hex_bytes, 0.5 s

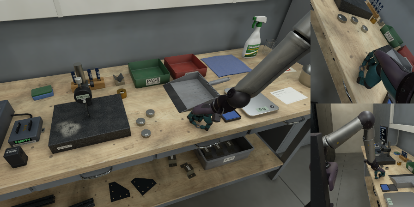R 184 607 575, 0 100 0, -79 0 61, 10, tips 17 29 107, 18 63 108, 6 44 70, -10 41 62, -22 40 56. Camera 603, 0 64 77, 100 0 0

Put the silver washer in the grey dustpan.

7738D36D9800800800EC6800800800800800800800800800800800800800800800
